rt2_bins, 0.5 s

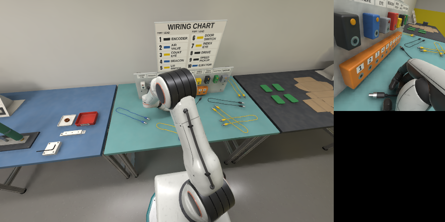R 714 62 851, 42 5 -90, 13 -99 0, 12, tips 24 43 155, 25 91 157, 9 62 105, -14 57 94, -30 55 85. Base. Head -8 49. Camera 20 147 1594, 65 -9 -75, -14 -99 0

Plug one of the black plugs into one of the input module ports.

0 133 130 129 129 117 170 232 128 128 128 128 128 128 128 128 128 128 128 128 128 128 128 128 128 128 128 128
